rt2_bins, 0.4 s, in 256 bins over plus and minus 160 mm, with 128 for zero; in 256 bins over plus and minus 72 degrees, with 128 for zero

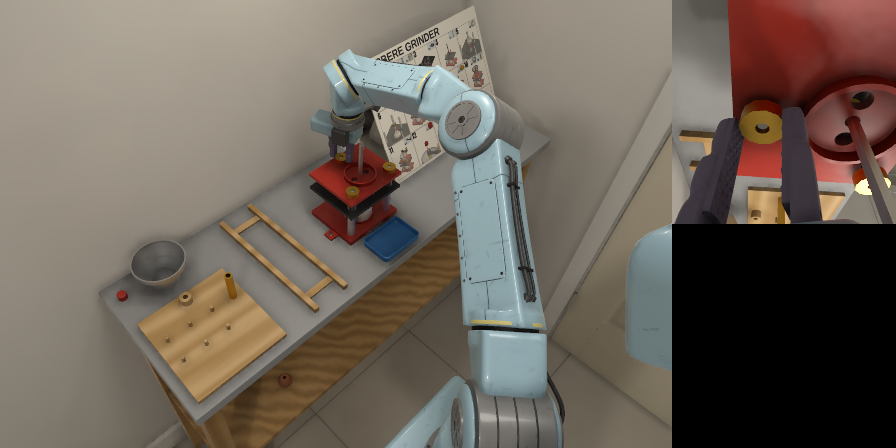R 639 -290 953, 0 0 -100, -94 -33 0, 26. Base. Camera 19 331 1705, 49 -46 -74, -69 -73 0

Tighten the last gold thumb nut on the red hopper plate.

0 129 135 128 128 129 53 255 128 128 128
